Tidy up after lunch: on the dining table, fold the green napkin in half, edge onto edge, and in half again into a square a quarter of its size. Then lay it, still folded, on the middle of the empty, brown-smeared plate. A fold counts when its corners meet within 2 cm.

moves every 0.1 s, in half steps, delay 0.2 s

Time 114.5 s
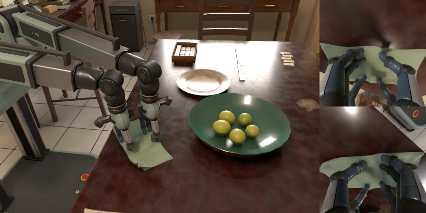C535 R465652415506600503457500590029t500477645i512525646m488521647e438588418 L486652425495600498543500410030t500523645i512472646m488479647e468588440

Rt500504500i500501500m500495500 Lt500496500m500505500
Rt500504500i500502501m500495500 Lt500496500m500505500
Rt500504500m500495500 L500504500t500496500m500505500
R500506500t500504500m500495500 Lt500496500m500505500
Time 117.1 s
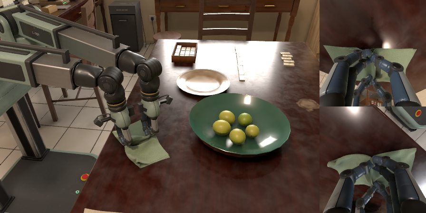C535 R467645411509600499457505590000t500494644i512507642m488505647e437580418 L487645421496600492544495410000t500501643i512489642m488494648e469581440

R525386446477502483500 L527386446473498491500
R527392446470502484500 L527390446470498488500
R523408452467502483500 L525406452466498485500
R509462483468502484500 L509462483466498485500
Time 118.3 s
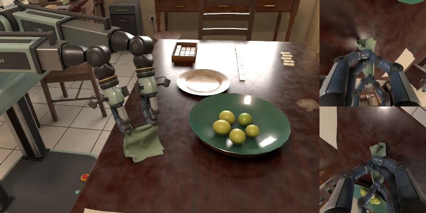C535 R467636412528589465463544582000t500495644i512507642m488505647e425580435 L487636422510589456541456420000t500501643i512489642m488495648e459580461

R466552569 L466552569
R467542565 L467542567t500478485i500507498
R470534559 L470532559
R478520541 L480522541
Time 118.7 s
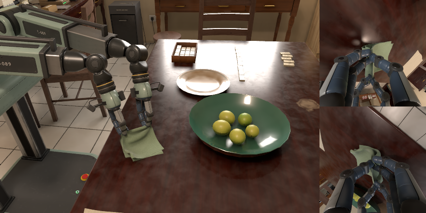C535 R461646423528589465463544582000t500495644i512507642m488505647e419587444 L482646433510589456541456420000t500500643i512489642m488494648e453588471

R488510522t500524486m500476488 L490510520t500478486m500526486
Rt500513492i500501501m500487493 L497502507t500490493i500501500m500515492
Rt500491500i500514504m500509499 Lt500513500i500489503m500492498
Rt500476501i500522505m500523500 Lt500530502i500481504m500478499
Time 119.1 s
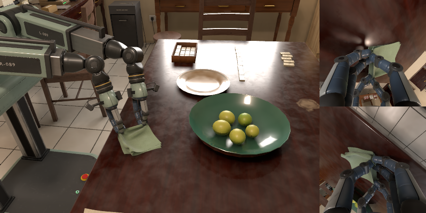C535 R459648428528589465463544582000t500495644i512508642m488505647e417589447 L479648438510589456541456420000t500501644i512489642m488494648e450590476

Rt500472502i500522504m500526500 Lt500531503i500480504m500477499
Rt500478501 Lt500525502i500488502m500478500
Rt500491500i500506500m500510500 Lt500510500m500489500
Lt500503500m500495500
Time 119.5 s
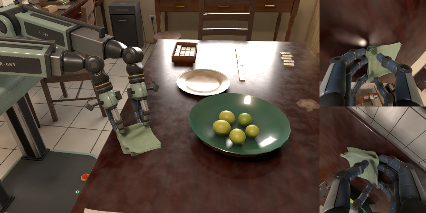C535 R458648428528589465463544582042t500470646i512529647m488528647e417589447 L479648438510589456541456420041t500530646i512470647m488474647e450590476

Lt500499500m500499500
hold
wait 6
R484468511501502506500 L498470522t500495500i500505500m500510500
R471440515502502513500 L494442540502500500500
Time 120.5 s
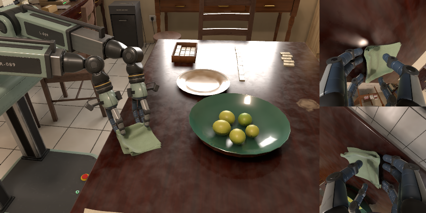C535 R458648428528590465463543582047t500467645i512531647m488531647e417589447 L479648439510589457541456420045t500532646i512469647m488469647e450590476

R472426487507502516500 L489430535510500502500t500495500i500505500m500505500
R482432446513500515500 L484442511516500503500t500495500i500505500m500504500
R497446410519500510500 L483460484521500506500t500495500i500505500
R506458395521498506500 L482472468523500506500t500496499i500503499m500503499
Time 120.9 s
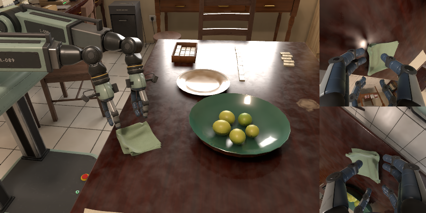C535 R454638427521592468461538584047t500467645i512531647m488531647e417580445 L478639443510591460542460418033t500526646i512475647m488477647e449582478

R511466390521500508500 L483480462523500506500t500489496i500509497m500510497
R514470387520500512500 L481484460524500504500t500496499i500503499m500503499
R515470387518500514500 L482488458524500504500t500491498i500507499m500506499
R515472387517500516500 L480490455525500507500t500505502i500497502m500495502
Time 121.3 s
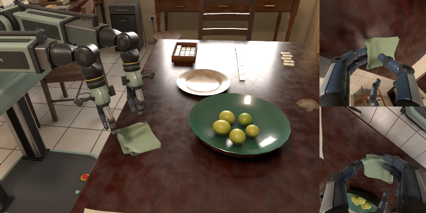C535 R455632409516597480459525588047t500467645i512531647m488531647e421573425 L474635438507596473543473414018t500518643i512482645m488484645e449576467

R515470387519500516500 L480492455527500507500t500505502
R515472387519500516500 L480494453527500507500i500496501
R515470387519500516500 L478496453527500507500
R514472395518500514500 L480498455525500507500
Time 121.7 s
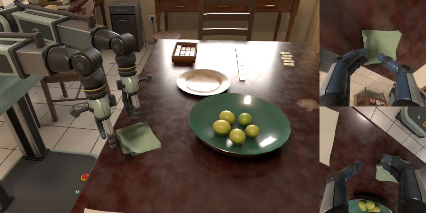C535 R458627388506600493457509590047t500467645i512531647m488531647e430568404 L471634430503599490544490411025t500522645i512479647m488479647e449574453

R510480425512500510500 L486498469520500504500
L493498484510500502500
R500494488 L497498495
hold
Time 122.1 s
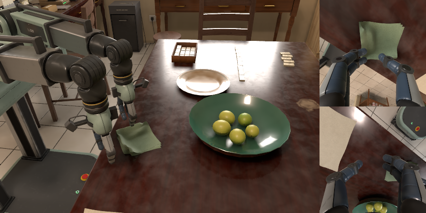C535 R459624376500600500456500590047t500467645i512531647m488531647e437565388 L468634425500600500544500410026t500522646i512479646m488479647e449573442

hold
hold
L499524518500498500500
L498546534
L495566546500496502500
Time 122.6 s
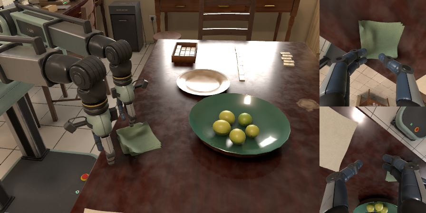C535 R459624376500600500456500590047t500467645i512531647m488531647e437565388 L468634425500600500544500410026t500522646i512479646m488479647e449574442

L496568544500496502500
L496566530
L499558518500498500500
L500538508
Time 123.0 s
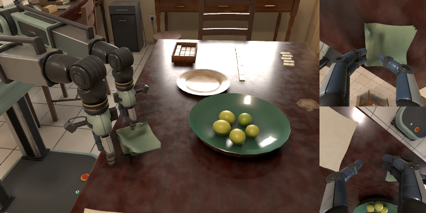C535 R459624376500600500456500590047t500467645i512531647m488531647e437565388 L468646432499600500546500411026t500522646i512479646m488479647e448583448

hold
hold
L500500500
hold
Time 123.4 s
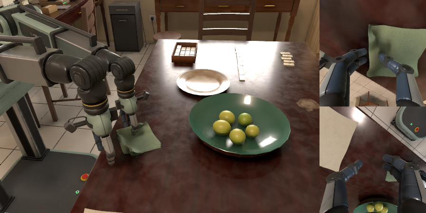C535 R459624376500600500456500590047t500467645i512531647m488531647e437565388 L468651433500600500546500411026t500522646i512479646m488479647e448587449

hold
hold
L500502500
hold
L500504502
L500504502
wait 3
Lt500496500i500504500m500505500
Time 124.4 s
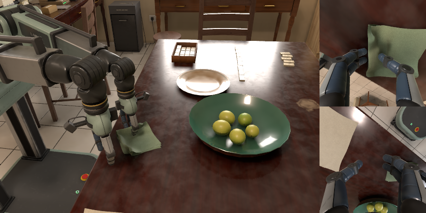C535 R459624376500600500456500590047t500467645i512531647m488531647e437565388 L468652433500600499546499411025t500522645i512479646m488479647e448588449

hold
Lt500496500i500504500m500506500
L498504502t500496500i500505500m500506499
Lt500496501m500506500
Li500504500m500505500
L500504502t500496500i500505500m500505500
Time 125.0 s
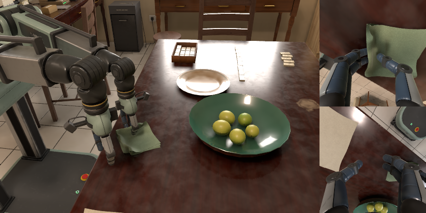C535 R459624376500600500456500590047t500467645i512531647m488531647e437565388 L468652433500600499546499411015t500517645i512484646m488486647e448588449

L500506502t500495500m500505500
Lt500495500i500505500m500505500
L500504502t500496500i500505500m500505500
Lt500496500i500505500m500505500
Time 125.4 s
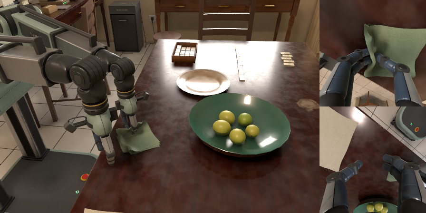C535 R459624376500600500456500590047t500467645i512531647m488531647e437565388 L468652433500600499546499411004t500512645i512489647m488492647e448588449

Lt500501501i500505500m500506500
Li500505500m500506500
Lt500502500i500506500
Li500506500m500504499
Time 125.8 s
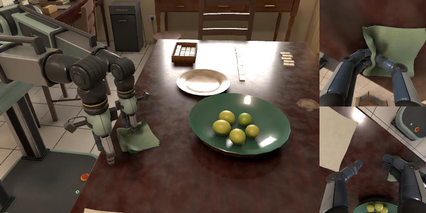C535 R459624376500600500456500590047t500467645i512531647m488531647e437565388 L467652433500600500546500411000t500512646i512495648m488497648e448588449

L500504500t500493498i500505498m500507497
Lt500483492i500512493m500514492
Lt500474486i500518489m500521488
Lt500473484i500520488m500522487
hold
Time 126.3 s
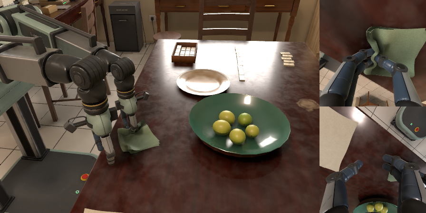C535 R459624376500600500456500590047t500467645i512531647m488531647e437565388 L468652433500600500546500411000t500510645i512497646m488499647e448588449

Lt500474485
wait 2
L519462516500496498500
L540424534499494496500
L556392547497490495500
L561386552497490495500
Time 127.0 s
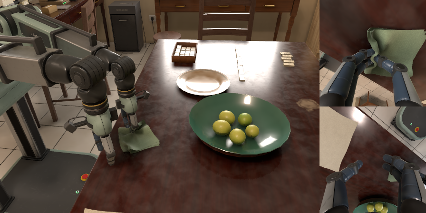C535 R459624376500600500456500590047t500467645i512531647m488531647e437565388 L470647435501600500548499412000t500509645i512497646m488499647e450584450

L569392556497488495500
L577402564495488493500
L588418572495486493500
L595434579493484493500
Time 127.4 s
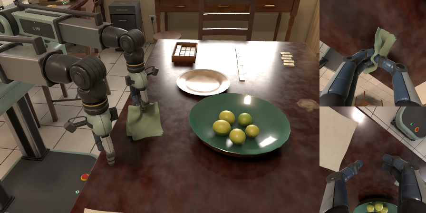C535 R459624376500600500456500590047t500467645i512531647m488531647e437565388 L482629444504600497553496415000t500509645i512497646m488499647e458569459

L600450582493482493500
L604462587494482491500
L607472588494482491500
L607478590494482491500
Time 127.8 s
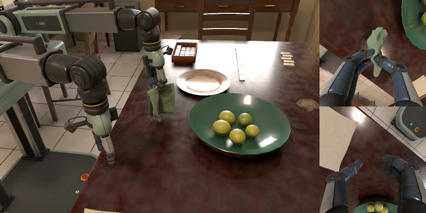C535 R459624376500600500456500590047t500467645i512531647m488531647e437565388 L501619459509599494562489422000t500509645i512497646m488499647e470561471

L609486590493482493500
L609490590491482492500
L609494590492482490500
L607496590492482490500
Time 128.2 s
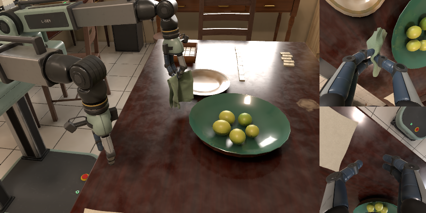C535 R459624376500600500456500590047t500467645i512531647m488531647e437565388 L519616474514599490569483430000t500509645i512497646m488499647e485559485

L607498590491482482500
L607500590489482473500
L605500591487482463500
L605500591486480457500
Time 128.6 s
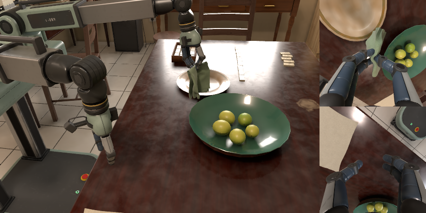C535 R459624376500600500456500590047t500467645i512531647m488531647e437565388 L538616489525596487573472438000t500509645i512497646m488499647e497560499

L603500589487480453500
L598500584487482451500
L568498560491488464500
L536498533
